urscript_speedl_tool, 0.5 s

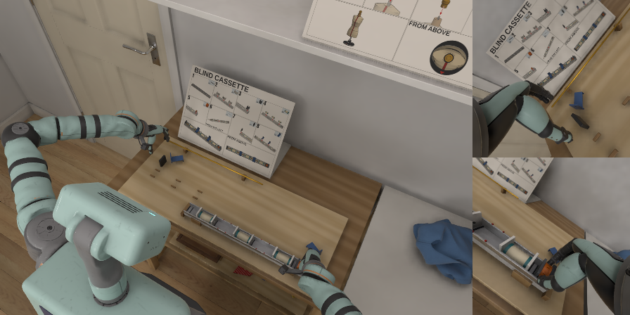R 196 1066 440, -22 97 13, 50 0 87, 13, tips 13 20 104, 13 54 105, 6 38 53. L -278 1016 869, 0 100 -1, -61 -1 -79, 67, tips 13 1 105, 18 -77 106, 4 -79 105. Base. Camera 1128, 0 78 62, 100 0 0

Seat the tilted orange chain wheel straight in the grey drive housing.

speedl(in_tool([0.011, 0.002, -0.039, 0.00, 0.00, 0.00]), a=5) # right
rq_move(173) # right
set_thumb([-0.001, -0.018, 0.000]) # right
set_index([0.000, 0.022, 0.000]) # right
set_middle([0.000, -0.002, 0.012]) # right
speedl(in_tool([-0.036, -0.157, 0.074, 0.00, 0.00, -0.23]), a=5) # left
rq_move(147) # left
set_thumb([0.000, -0.017, 0.000]) # left
set_index([0.000, 0.030, 0.001]) # left
set_middle([0.000, 0.026, 0.000]) # left
set_base([0.000, 0.000, 0.000])
